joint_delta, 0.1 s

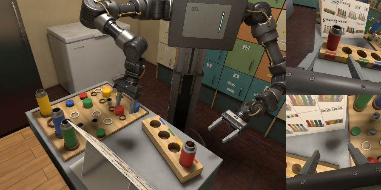R joints 98 44 -122 119 -69 -28 15, 492 -356 987, 30 -19 -93, -53 -85 0, 74. L joints 25 34 -51 99 -21 -10 40, 543 71 931, 51 -77 -37, -83 -56 0, 74. Torso joints 857. Base. Camera 1185 -211 1550, -82 -7 -57, -11 99 3

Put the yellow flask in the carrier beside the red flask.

R504607492512520477412500 L500500500501500499500500 B500500500
